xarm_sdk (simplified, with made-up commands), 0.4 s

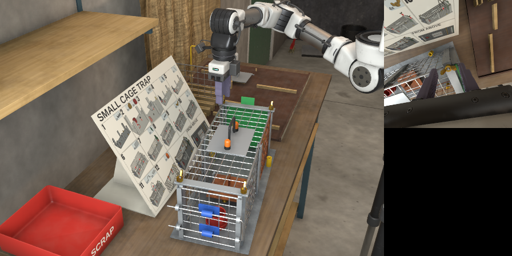R 633 192 182, 0 0 -100, -5 -100 0, 43. Base. Camera 258 1240 732, 36 -78 -51, -91 -40 -2
arm.set_servo_cartesian([633.4, 192.0, 181.7, -180.0, 0.0, -2.8])
arm.set_gripper_position(330)
base.move(0.0, 0.0, 0.0)

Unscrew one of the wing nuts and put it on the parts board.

arm.set_servo_cartesian([633.5, 191.9, 181.7, -179.9, 0.0, -49.5])
